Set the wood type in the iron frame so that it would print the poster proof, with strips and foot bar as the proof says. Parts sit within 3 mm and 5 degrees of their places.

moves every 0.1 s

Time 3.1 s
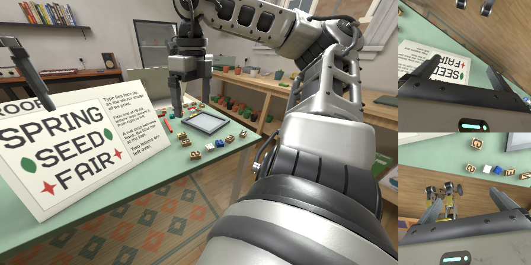C533 R496537338500600500559500581110e565501331 L432521287500600500441500419110e415497224 E446533

hold
R500498500 L500498500
R500494500e500494500 L500494500e500494500
R500488500e500488500 L500488500e500488500
R500482500e500482500 L500483500e500482500
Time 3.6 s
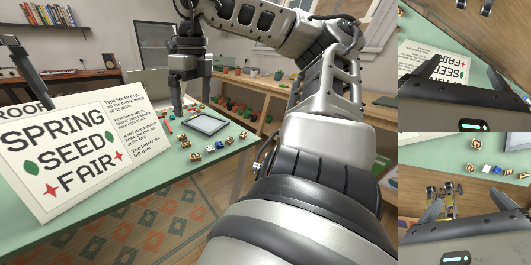C533 R496536338500600500559500581110e565502331 L432520287500600500441500419110e416497224 E446533

R500478500e500479500 L500478500e501479500
R500475500e499476499 L500474500e502477501
R500475500e499477499 L500475500e502477501
R500478500e500479500 L500478500e501479500
R500481500e500480500 L500481500e499480500
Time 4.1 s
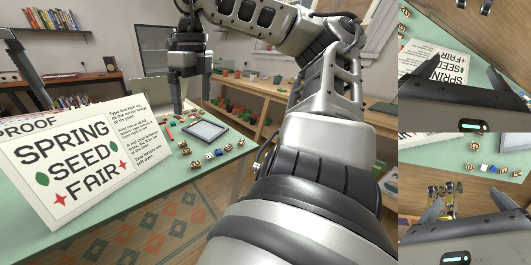C533 R496535338500600500559500581110e565501331 L432519287500600500441500419110e416497224 E446533

R500481500e500480500 L500481500e499480500
R500479500e500479500 L500479500e500479500
R500478500e500479500 L500478500e500479500
R500478500e500479500 L500478500e500478500
R500479500e500479500 L500479500e500479500
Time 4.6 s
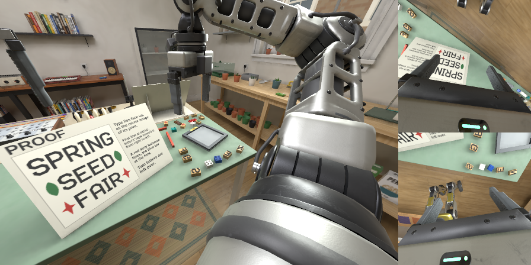C533 R496535338500600500559500581110e565501331 L432519287500600500441500419110e416497224 E446533

R500480500e500479500 L500480500e500479500
R500480500e500479500 L500480500e500480500
R500480500e500479500 L500480500e500479500
R500480500e500480500 L500480500e499479500
R500479500e500479500 L500479500e499479500
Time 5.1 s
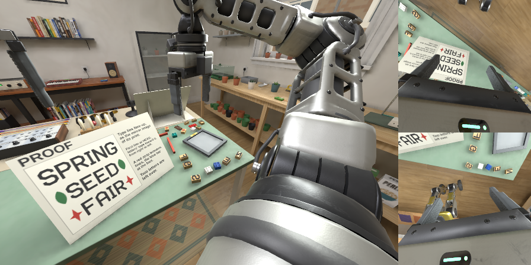C533 R496535338500600500559500581110e565501331 L432519287500600500441500419110e416497224 E446533

R500480500e500479500 L500480500e499479500
R500483500e501481501 L500483500e498481499
R500488500e501486502 L500488500e497485499
hold
hold
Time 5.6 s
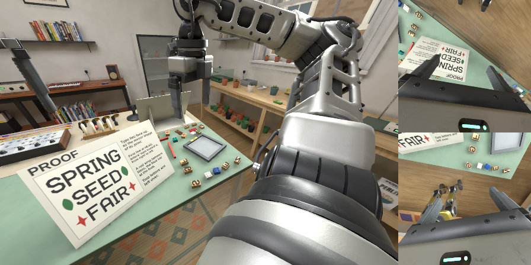C533 R496537338500600500559500581110e565501332 L432521287500600500441500419110e415497224 E446533

hold
hold
hold
hold
B507500500
B521500500
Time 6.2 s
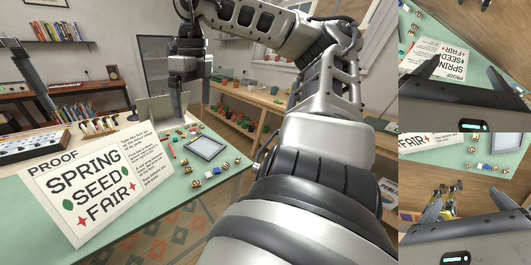C533 R496537338500600500559500581110e565501332 L432521287500600500441500419110e415497224 E446533

B534500500
B537500500
B528500500
B513500499
B502500497
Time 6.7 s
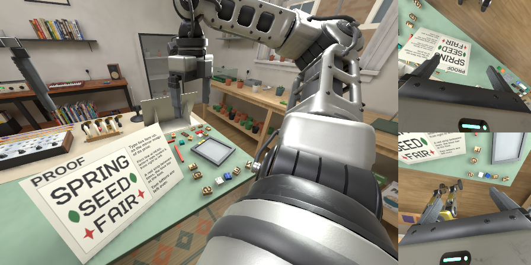C533 R496537338500600500559500581110e566501331 L432521287500600500441500419110e416497224 E446533

L503498498 B499500492
B501500486
B503500480
R500500501 B505500474
B506500468
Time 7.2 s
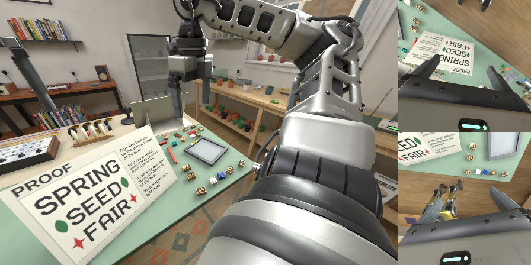C533 R496537338500600500559500581110e564501332 L432521287500600500441500419110e416497223 E446533

B507500463
L500500501 B508500458
B508499453
R501500500 B509499448
B510499444
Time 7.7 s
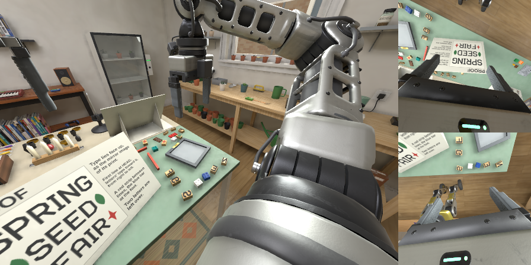C533 R496537338500600500559500581110e563501332 L432521287500600500441500419110e416497222 E446533

B511500439
B511500435
B512499431
L501500501 B513499428
B513499425
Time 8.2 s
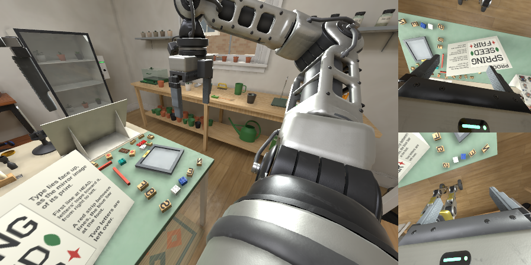C533 R496537338500600500559500581110e563502333 L432521288500600500441500419110e416497221 E446533

R500500500 B513499422
B514499419
R501500500 B515499417
L500500500 B515499416
B515499415
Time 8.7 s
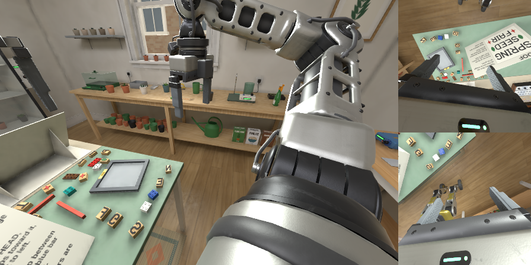C533 R496537338500600500559500581110e563502333 L432521288500600500441500419110e416497221 E446533

B515499413
B515499412
B515499412
B515498413
B515498414
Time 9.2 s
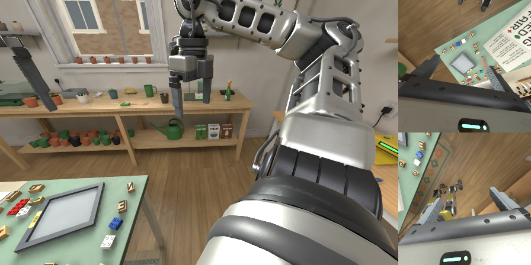C533 R496537338500600500559500581110e563502333 L432521288500600500441500419110e416497221 E446533

B515499414
B515499415
B515499417
B514499420
B514499422
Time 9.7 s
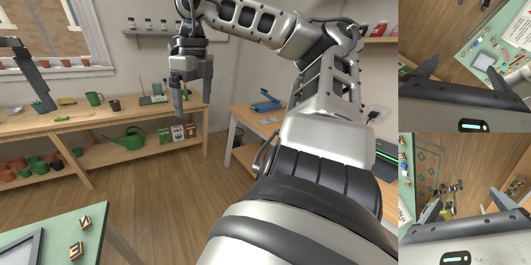C533 R496537338500600500559500581110e563502333 L432521288500600500441500419110e416497221 E446533

B513499424
B513499427
B512500431
B511500435
B510499439
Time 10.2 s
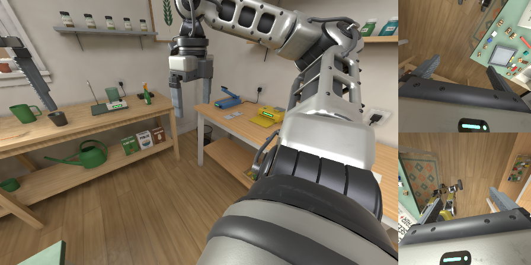C533 R496537338500600500559500581110e564502333 L432521288500600500441500419110e416497222 E446533

B510499444
B509500448
R499500500 B508500453
B508500458
L500500499 B507500463
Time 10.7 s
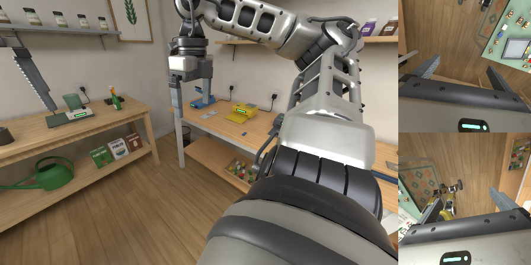C533 R496537338500600500559500581110e564502332 L432521287500600500441500419110e416497223 E446533

B506500468
B504499474
B503500480
R500500500 B503500485
R499500499 L499500499 B502500491
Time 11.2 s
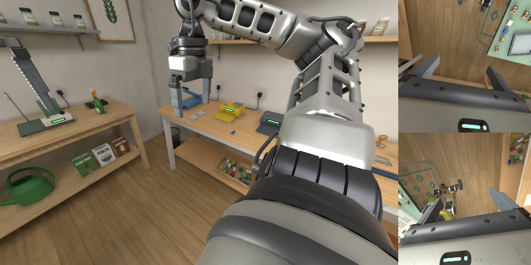C533 R496537338500600500559500581110e565502332 L432521287500600500441500419110e415497224 E446533

hold
hold
hold
E507500
E526501
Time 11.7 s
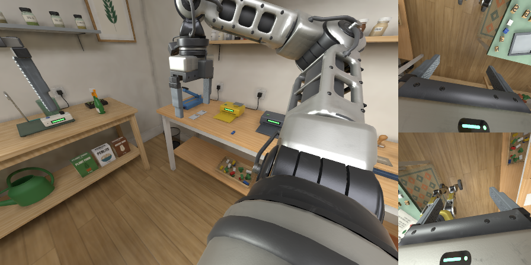C533 R498537338500600500560500580110e567501331 L433521288500600500440500420110e415497225 E447533

E554502
E585503
E614504
E638504
E655505
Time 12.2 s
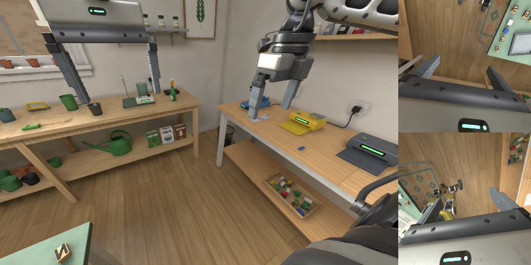C534 R553536324500600500592500539110e609501284 L472520314500600500408500461110e426496268 E477534

E664505
E664505
E657505
E641504
E619504
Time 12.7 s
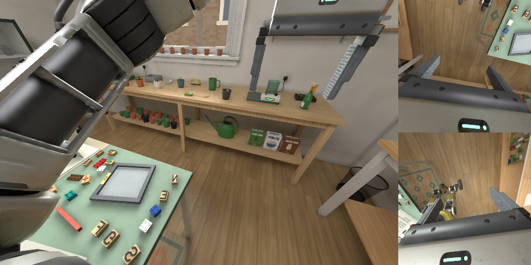C536 R607536254500600500591500458110e615500185 L545520307500600500409500542110e480496311 E525536

E590503
E557502
hold
hold
hold
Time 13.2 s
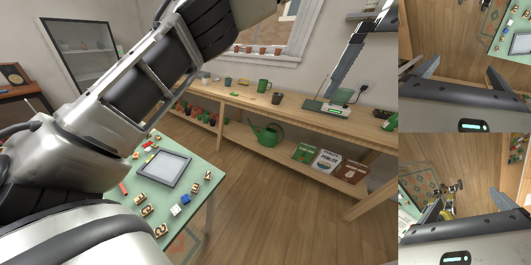C536 R610536226500600500577500436110e600500157 L564520293500600500423500564110e502496313 E540536

hold
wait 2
L497502502500495500500e494496502
L493505504501489500497e486492505
L486510508502481499500e476486508
L480514511502472499494e467482509
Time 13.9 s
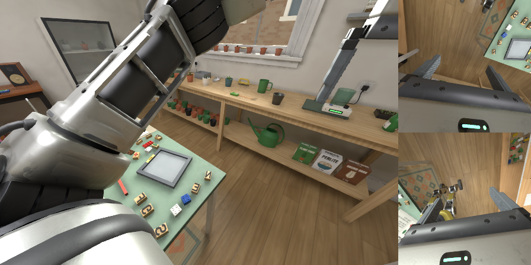C536 R610536225500600500577500436110e600500157 L561522295501600502414499551107e497492315 E540536

L473518514502464499500e464486512
L469521515502458499494e464493514
L468523517503456499500e466497513
L468523517503455500494e468497511
L467522517503455501500e470498509
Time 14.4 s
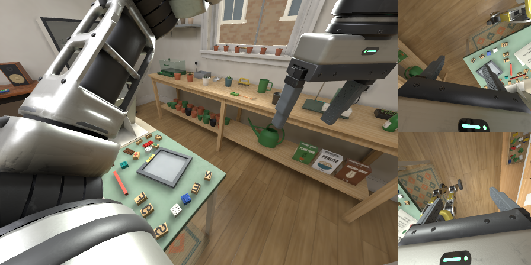C536 R610536225500600500577500436110e600500157 L546533303499600507402500479089e478488322 E540536

L466522517503455502494e472498507
L466522516503455502500e473499505
L466522515502455503494e474500504
L466523515502455503500
L467523515502456503493
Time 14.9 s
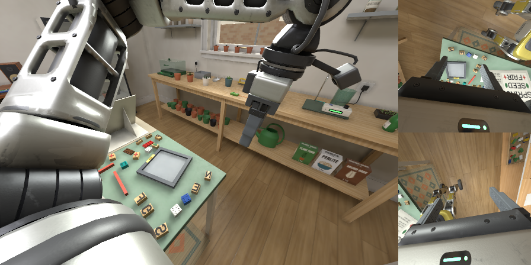C536 R610536225500600500577500436110e600500157 L527546311489599506450500413077e463488325 E540536

L467522515501456503500
L467522514501455504494e474505503
L468522513500455504500e474506502
L469522513500455504494e471511504
L469522514499455503500e468523509
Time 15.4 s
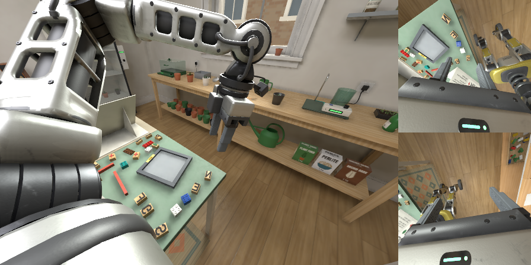C536 R610536225500600500577500436110e600500157 L510557319482598494530500405058e449492327 E540536

L469523514498456503494e464533512
L469523514498456503500e461540510
L469523514498455503493e459539503
L470523513498455502500e457541497
L470523513497456502494
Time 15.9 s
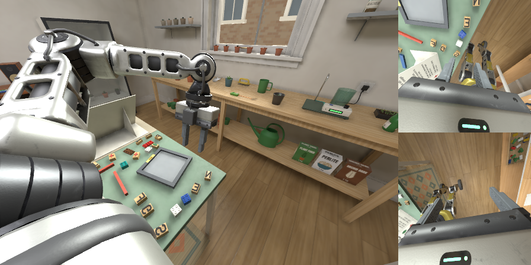C536 R610536225500600500577500436110e600500157 L495569325488597478587499451045e427512330 E540536

L471522514497456501500
L472521515497455501494
L472521515497455500500
L472522515497457500494
L475520514497462499500
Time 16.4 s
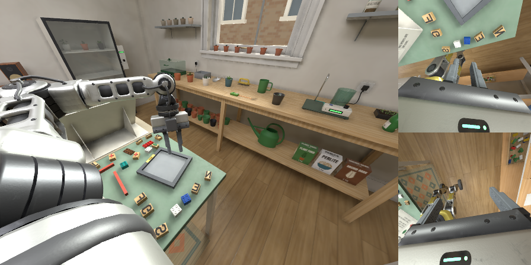C536 R610536225500600500577500436110e600500157 L478582333512595471593500538027e406532318 E540536

L480516513498468499497
L486512510499477500500
L491507506499485500500
L496503503500493500500
hold
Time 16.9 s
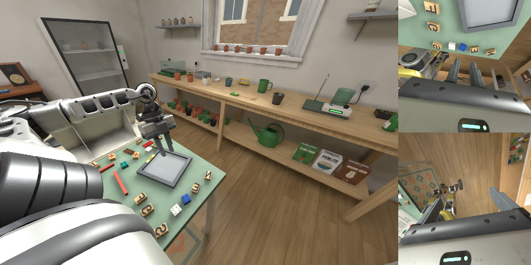C536 R610536225500600500577500436110e600500157 L471587338524594475571500570024e399540309 E540536

hold
hold
hold
Le499496500
hold
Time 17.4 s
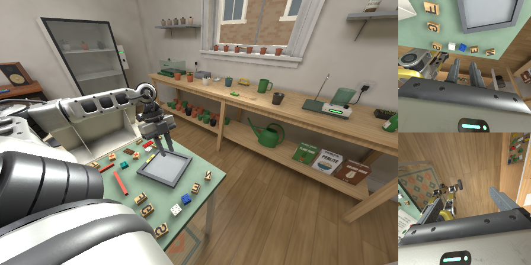C536 R610536225500600500577500436110e600500157 L471587338524594476572500570024e399540309 E540536

Le498493500
L500500500
Le499492501
hold
Le499493501
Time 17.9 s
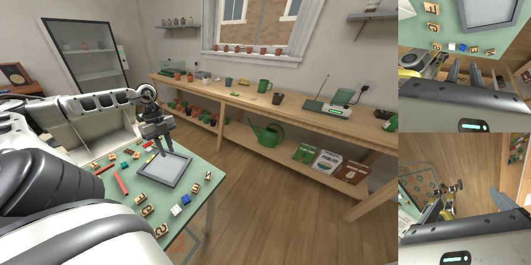C536 R610536225500600500577500436110e600500157 L471588338524594476572500570024e399537309 E540536

hold
Re499500500 Le500493500
hold
hold
hold
